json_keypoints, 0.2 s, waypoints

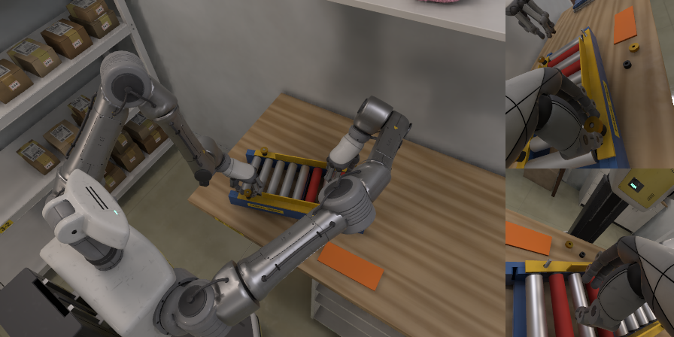R 665 -266 156, 0 0 -100, -94 34 0, 36, tips 14 24 134, 25 77 135, 7 76 135, -11 43 71. L 486 -12 95, 0 0 -100, -53 85 0, 18, tips 16 -32 134, 26 -66 135, 7 -66 135, -11 -47 60. Base. Camera 59 -505 1103, 41 43 -80, 59 -80 -12
{"right": {"points": [665.4, -265.4, 276.3, 691.5, -274.9, 156.3, 639.0, -256.2, 156.3], "thumb": [14.3, 24.5, 134.3], "index": [25.4, 76.5, 135.4], "middle": [7.2, 76.4, 134.8], "ring": [-10.7, 43.4, 71.0]}, "left": {"points": [485.5, -12.2, 215.2, 475.4, 4.2, 95.2, 495.6, -28.3, 95.1], "thumb": [15.5, -31.8, 133.8], "index": [26.0, -66.5, 135.1], "middle": [6.7, -66.2, 135.1], "ring": [-10.7, -46.8, 60.2]}, "base": [0.0, 0.0, 0.000]}

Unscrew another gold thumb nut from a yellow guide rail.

{"right": {"points": [665.4, -265.7, 276.2, 691.6, -275.2, 156.2, 638.9, -256.4, 156.2], "thumb": [14.4, 23.9, 134.2], "index": [25.5, 77.0, 135.4], "middle": [7.2, 75.5, 134.8], "ring": [-10.7, 43.2, 70.3]}, "left": {"points": [485.7, -12.5, 214.5, 475.9, 3.9, 94.5, 495.6, -28.0, 94.4], "thumb": [15.5, -30.9, 133.8], "index": [26.6, -67.0, 135.1], "middle": [7.1, -65.7, 135.1], "ring": [-10.7, -46.2, 60.3]}, "base": [0.0, -0.1, 0.000]}
